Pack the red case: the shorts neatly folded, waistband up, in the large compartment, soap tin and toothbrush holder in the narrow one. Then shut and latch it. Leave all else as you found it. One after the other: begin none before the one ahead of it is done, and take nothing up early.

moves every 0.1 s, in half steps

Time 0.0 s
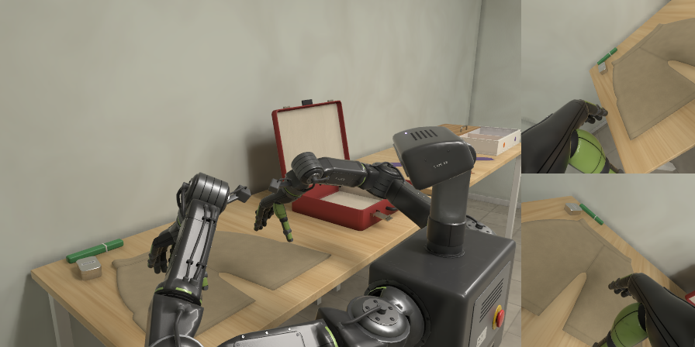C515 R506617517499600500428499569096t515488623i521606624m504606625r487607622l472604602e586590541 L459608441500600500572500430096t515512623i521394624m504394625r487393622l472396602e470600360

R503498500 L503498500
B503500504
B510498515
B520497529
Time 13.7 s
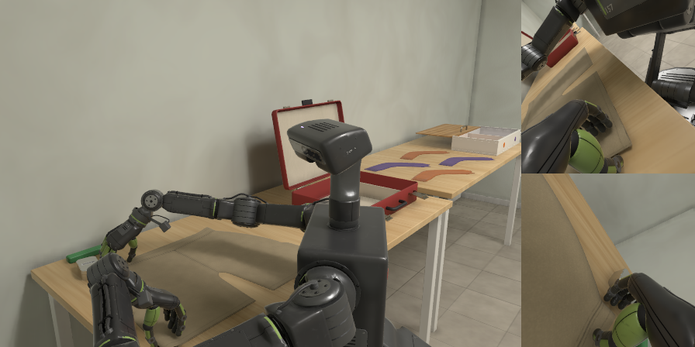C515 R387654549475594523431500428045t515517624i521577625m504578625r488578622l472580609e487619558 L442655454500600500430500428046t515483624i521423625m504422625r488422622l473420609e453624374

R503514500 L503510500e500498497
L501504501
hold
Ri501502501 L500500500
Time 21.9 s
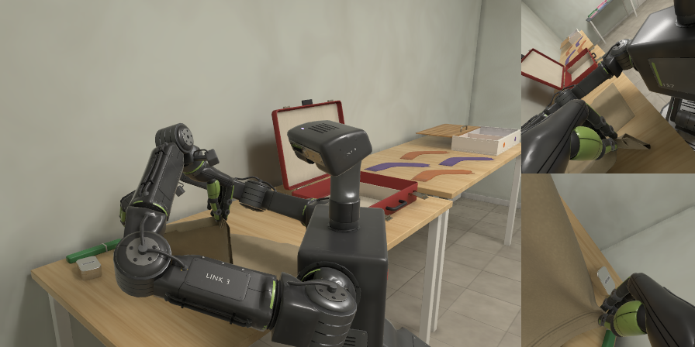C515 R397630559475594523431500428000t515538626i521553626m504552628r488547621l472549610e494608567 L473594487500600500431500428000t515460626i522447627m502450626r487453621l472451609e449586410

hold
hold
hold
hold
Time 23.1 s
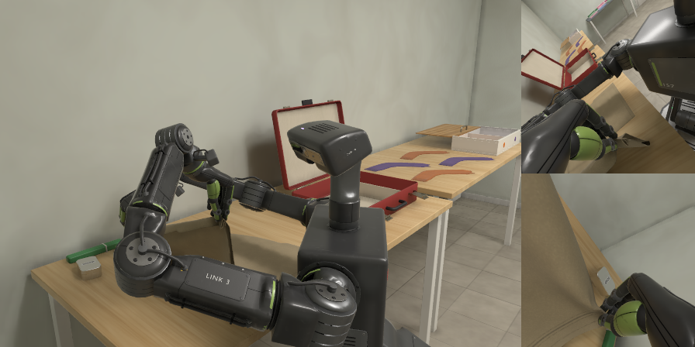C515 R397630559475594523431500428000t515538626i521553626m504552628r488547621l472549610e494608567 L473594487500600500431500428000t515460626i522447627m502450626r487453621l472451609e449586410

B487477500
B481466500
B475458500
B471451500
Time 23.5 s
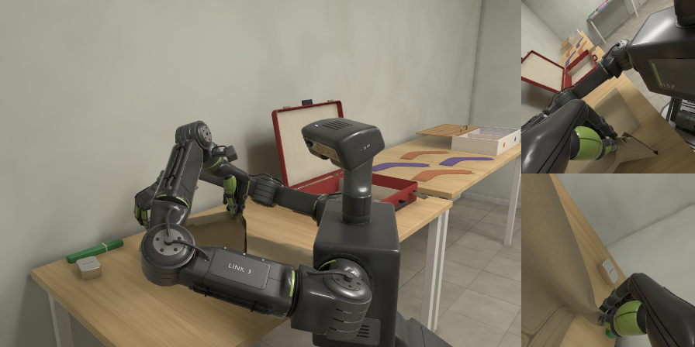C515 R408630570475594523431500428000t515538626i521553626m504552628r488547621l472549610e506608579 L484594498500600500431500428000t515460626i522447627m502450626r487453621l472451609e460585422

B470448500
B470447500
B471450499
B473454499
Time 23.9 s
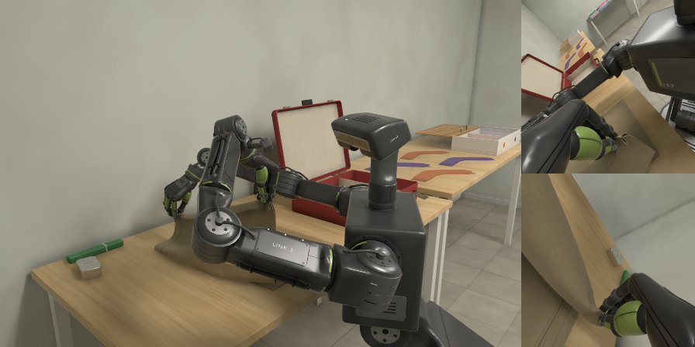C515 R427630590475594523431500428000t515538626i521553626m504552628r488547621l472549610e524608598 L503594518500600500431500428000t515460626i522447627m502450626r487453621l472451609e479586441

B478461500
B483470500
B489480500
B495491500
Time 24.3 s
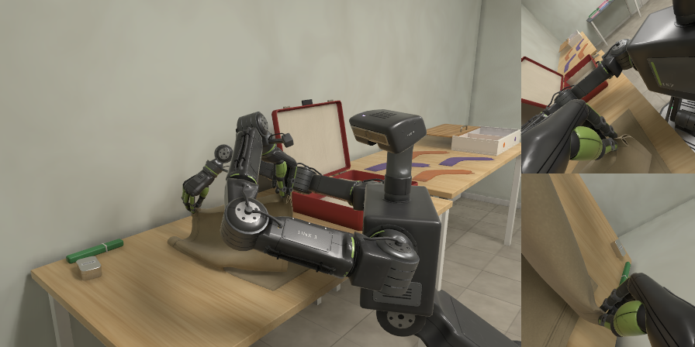C515 R439630601475594523431499428000t515538626i521553626m504552628r488547621l472549610e535608609 L514594530500600500431500428000t515460626i522447627m502450626r487453621l472451609e490586452

hold
hold
hold
hold
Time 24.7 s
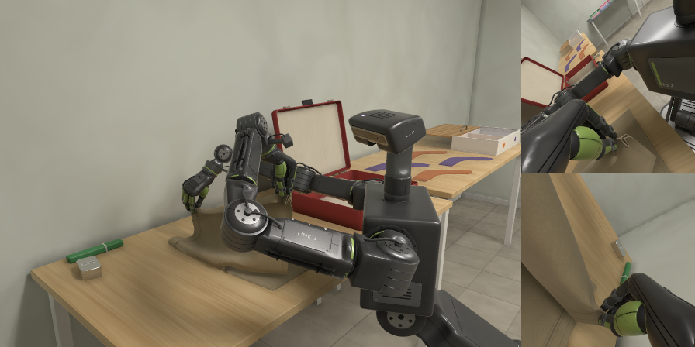C515 R438630601475594524431500428000t515538626i521553626m504552628r488547621l472549610e535608609 L513594529500600500431500428000t515460626i522447627m502450626r487453621l472451609e490586453

hold
hold
hold
hold
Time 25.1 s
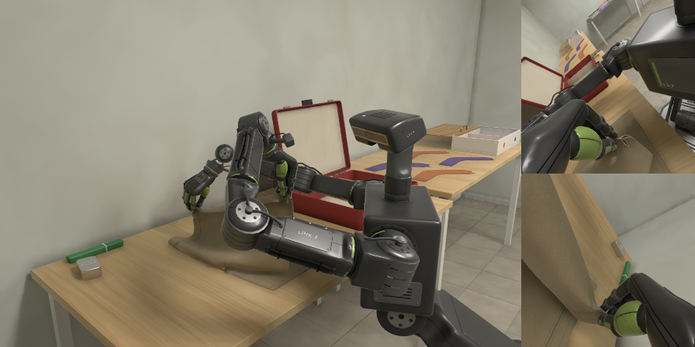C515 R439630601475594523431500428000t515538626i521553626m504552628r488547621l472549610e536608610 L514594530500600500431500428000t515460626i522447627m502450626r487453621l472451609e490586453

hold
hold
hold
hold
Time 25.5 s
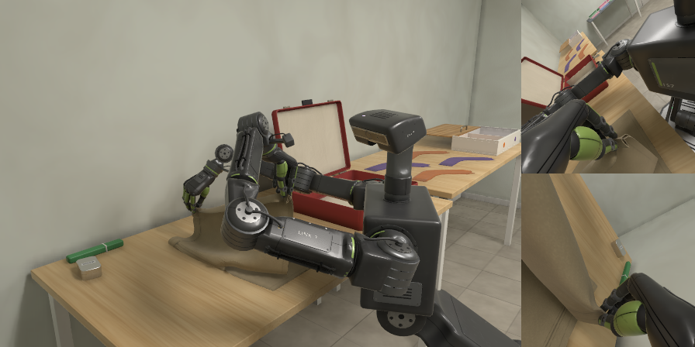C515 R439630601475594523431500428000t515538626i521553626m504552628r488547621l472549610e536608610 L514594530500600500431500428000t515460626i522447627m502450626r487453621l472451609e490586453

hold
hold
hold
hold
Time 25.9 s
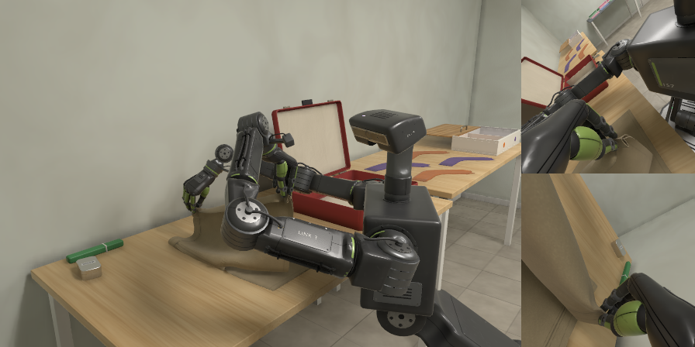C515 R439630601475594523431500428000t515538626i521553626m504552628r488547621l472549610e536608610 L514594530500600500431500428000t515460626i522447627m502450626r487453621l472451609e490586453

hold
R500496497 L495498488
R500496494 L487498480
R499496493 L481498474
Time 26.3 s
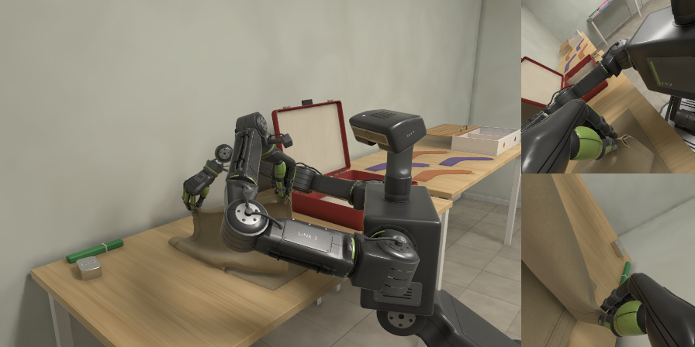C515 R439629601475594523431500428000t515538626i521553626m504552628r488547621l472549610e535608609 L513594528500600500431500428000t515460626i522447627m502450626r487453621l472451609e490586451

R497496494 L480500472
R497496494 L477502472
R497496494 L477504472
R497496494 L477506469
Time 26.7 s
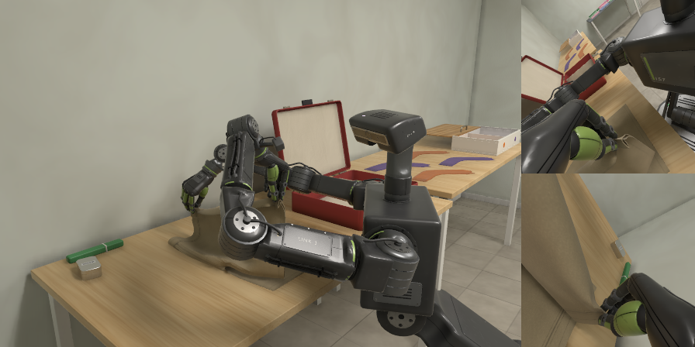C515 R438629600475594523431500428000t515538626i521553626m504552628r488547621l472549610e535608609 L507595522500600500431500428000t515460626i522447627m502450626r487453621l472451609e489589447

R499496493 L478508471
R500496494 L481512474
R499496496 L482516478
R497496494 L486518483
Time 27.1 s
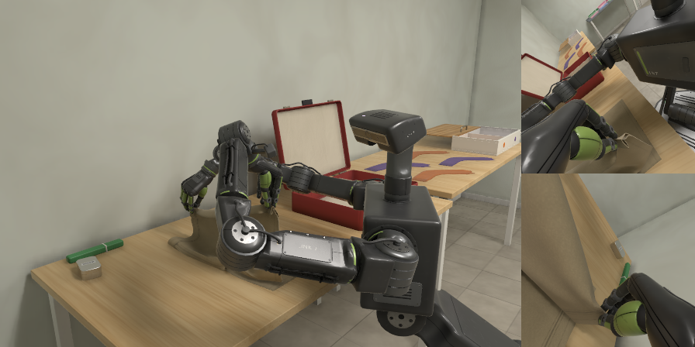C515 R437629599475594523431500428000t515538626i521553626m504552628r488547621l472549610e534608608 L502598517500600500431500428000t515460626i522447627m502450626r487453621l472451609e489592442

R497496494 L491518487
L496510493
L502502496
hold
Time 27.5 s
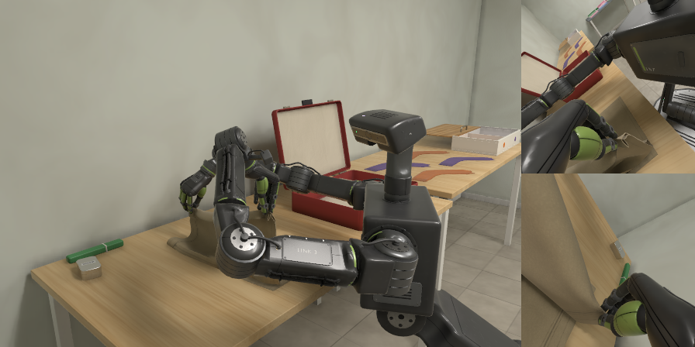C515 R437629599475594523431500428000t515538626i521553626m504552628r488547621l472549610e533607607 L501601515500600500431500428000t515460626i522447627m502450625r487453621l472451609e488594440

L501498499
hold
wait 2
L503496497
Le502494496
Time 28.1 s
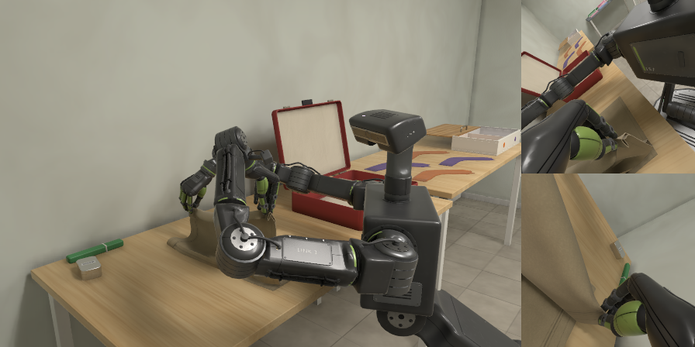C515 R437629599475594523431500428000t515538626i521553626m504552628r488547621l472549610e533607607 L501601515500600500431500428000t515460626i522447627m502450625r487453621l472451609e488594440

hold
hold
hold
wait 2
R504500499500500503500 L506514500
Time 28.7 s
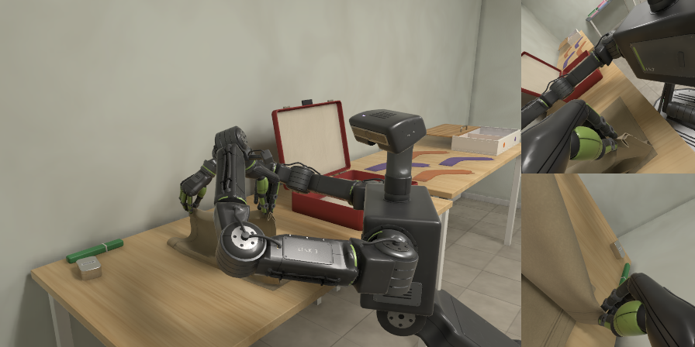C515 R437629599475594523431500428000t515538626i521553626m504552628r488547621l472549610e533607607 L501601515500600500431500428000t515460626i522447627m502450625r487453621l472451609e489594440

R507504502498500504500 L508528503
R507506504496500504500 L512534510
R505506506496500504500 L518532516
R508506506496500504500 L525530521
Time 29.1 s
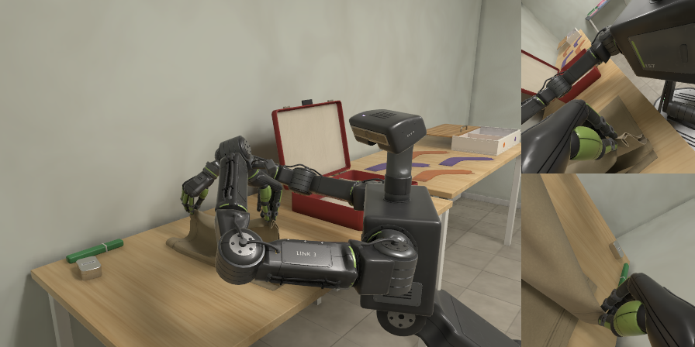C515 R437631600473594521431496428000t515538626i521553626m504552628r488547621l472549610e536610610 L503608517500600500431500428000t515460626i522447627m502450625r487453621l472451609e488598440

R510504505496500504500 L529528525
R510506507496500504500 L533526530
R508508506496500504500 L533526530
R508508506497500503500 L533526532e498508521
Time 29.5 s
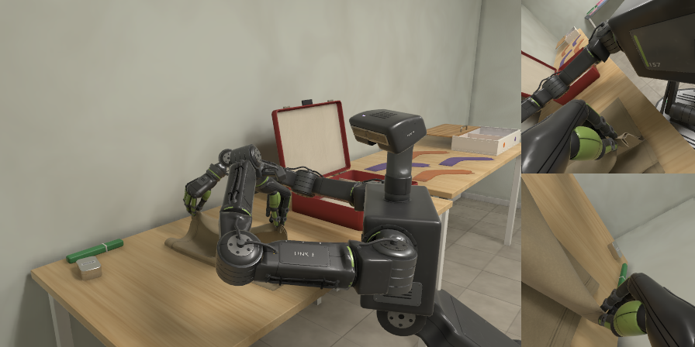C515 R439633601470594518431491428000t515538626i521553626m504552628r488547621l472549610e539613613 L510614524500600499431500428000t515460626i522447627m502450625r487453621l472451609e487600444

R508508506497500503500 L533524532e499502523
R508508506496500504500 L536524532
R508508506496500504500 L537526531
R508508506496500504500 L536528532
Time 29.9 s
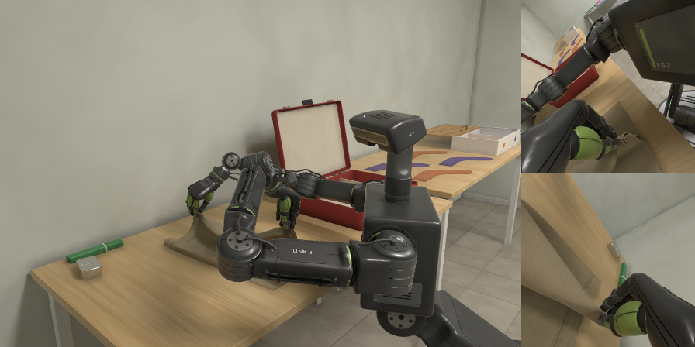C515 R440635603467593515431487429000t515539626i521553626m504552628r488547621l472549610e542616615 L517620532500600499431500428000t515460626i522447627m502450625r487453621l472451609e487601450

R507508504496500504500 L534526531
R507510504496500504500 L534528531
R508510503496500504500 L533528530
R508510503496500504500 L532528528
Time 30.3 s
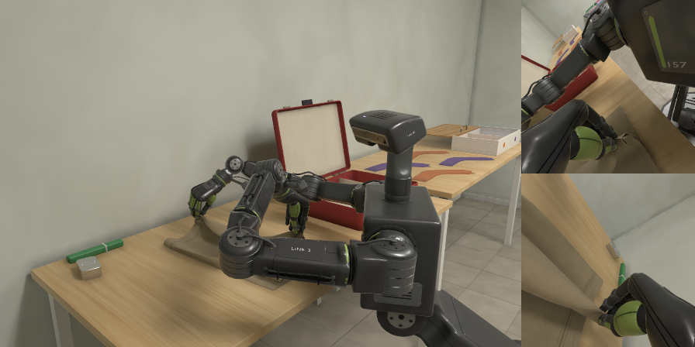C515 R442638604464593512432483429000t515539626i521553626m504552628r488547621l472549610e545619617 L525627540500600499431500428000t515460626i522447627m502450625r487453621l472451609e487604457

R507508504 L532530528
R507508504497500503500 L530530527
R506508503496500504500 L527528524
R506508503496500504500 L526528522
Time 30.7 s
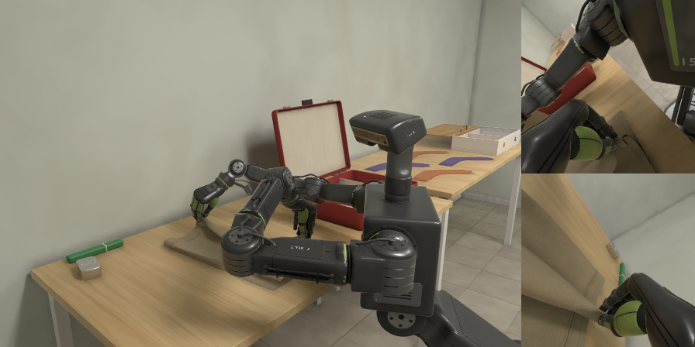C515 R443640606462592509432479430000t515539626i521553626m504552628r488547621l472549610e547622618 L531634546500600500431500428000t515460626i522447627m502450625r487453621l472451609e488606464

R506508503497500506500 L525528521e505504523
R506508503497500506500 L521526519
R504504502496500504500 L516524515
L510514507
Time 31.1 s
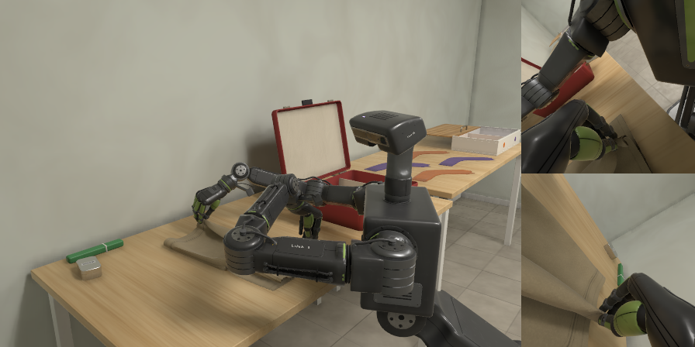C515 R444642607459591507433474430000t515539626i521553626m504552628r488547621l472549610e549624620 L535640551500600500431500428000t515460626i522447627m502450625r487453621l472451609e489608468

hold
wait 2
R501498499 L503498497
hold
R504502502 L503504500
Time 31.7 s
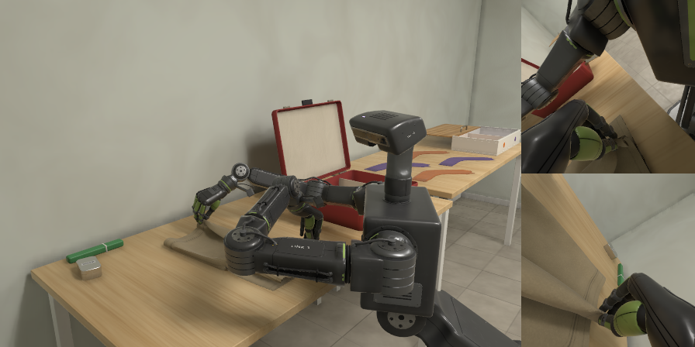C515 R443643607459591506433474430000t515539626i521553626m504552628r488547621l472549610e549625620 L536641551500600500431500428000t515460626i522447627m502450625r487453621l472451609e489608469

R508506503 L506508503
R511510509 L507512504
R512512510 L508516506
R511512509 L510518505
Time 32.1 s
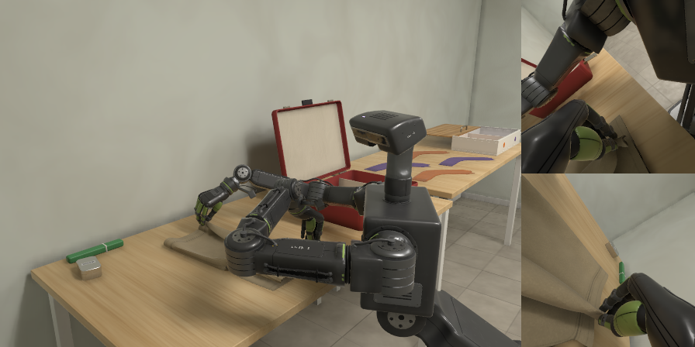C515 R445645609459591507433474431000t515539626i521553626m504552628r488547621l472549610e552626621 L537644552500600500431500428000t515460626i522447627m502450625r487453621l472451609e489610470

R511512509 L510516505
R511510506e511500506 L508514503
R510508505 L506510503
R506502503 L504506502
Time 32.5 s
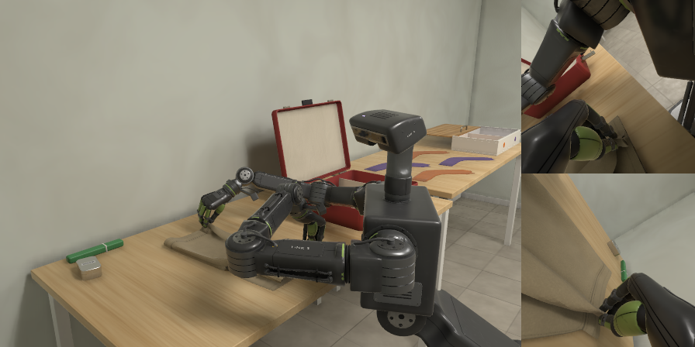C515 R447648611458591506433474430000t515539626i521553626m504552628r488547621l472549610e554626622 L539648554500600500431500428000t515460626i522447627m502450625r487453621l472451609e490612471

R503500500
hold
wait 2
Rt502517494i499491497m501493496r500502501l499503500 Lt504465483i498519491m503507496r500497501l500498500
Rt501502498i500504500m500506498r500509501l497512501 Lt501487494i499503498m502494499r499488501l498488502
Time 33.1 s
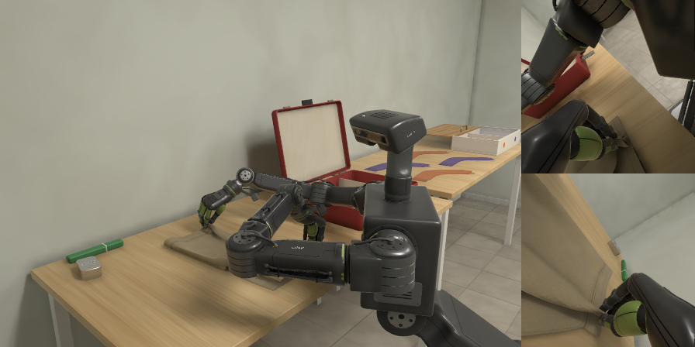C515 R448648611459591506433474430000t515539626i521554626m504552628r488547621l472549610e554627622 L539648554500600500431500428000t515460626i521446627m502450625r487453622l472451609e490612471

Rt500484500i500516501m500520499r498525501l498522501 Lt500514499i500484499m500477501r499479501l499476501
Rt500477499i500520500m500521499r499527500l500523500 Lt500525499i501479499m501474501r500477500l500475500
Rt500477499i500520498m501514498r501520499 Lt500529499i500479498m501479500r501485499
Rt500489499i500511498m500509498r501509499l501509499 Lt500517499i500488499m501491499r501491499l502492499
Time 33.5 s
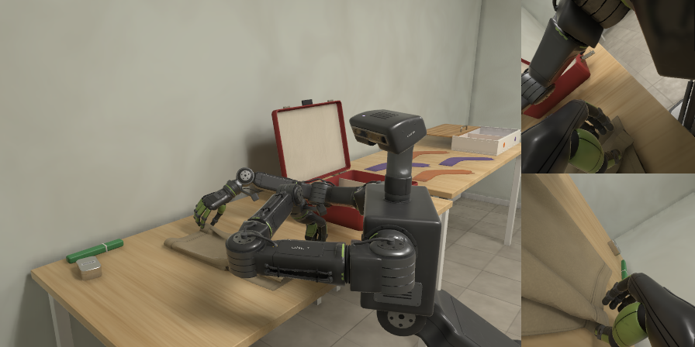C515 R448648611459591506433474430038t515520625i521573626m504572626r487575622l471573610e554627622 L539648554500600500431500428039t515479625i521426626m504425626r487429622l471425610e490612471

Rm500505499l502506499 Lt500505500i500496500m500498499r500493500l501496499
Lr500495500l501497499
Li500501500
Rl500501500 Lt500499500i500501500
